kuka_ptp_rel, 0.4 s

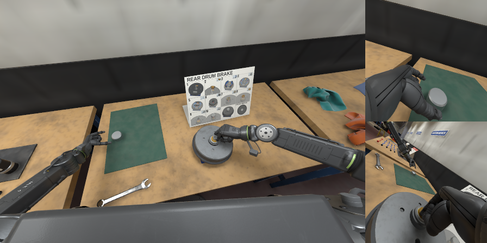R joints 25 76 -57 121 107 -23 -48, 382 -184 126, 8 32 -94, 47 82 32, 0, tips 18 37 68, 15 37 104, 5 37 63, -9 34 56, -19 32 50. L joints -26 63 -7 99 -25 -4 151, 455 392 69, 51 -63 -58, -78 -63 0, 51, tips 12 4 104, 13 -83 105, 6 -37 62, -8 -34 56, -18 -33 50. Torso joints 790. Base. Head -3 54. Camera 123 -4 650, 58 -3 -81, -5 -100 0

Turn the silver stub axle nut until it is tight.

R: PTP_REL {A1 2.33, A2 -3.05, A3 -0.91, A4 -1.02, A5 -5.23, A6 -1.30, A7 5.52}
R: SET_index({index_x -0.2, index_y 4.4, index_z 1.4})
L: PTP_REL {A1 0.43, A2 0.07, A3 -0.41, A4 -0.23, A5 0.08, A6 0.02, A7 0.03}
L: GRIP(51.2)
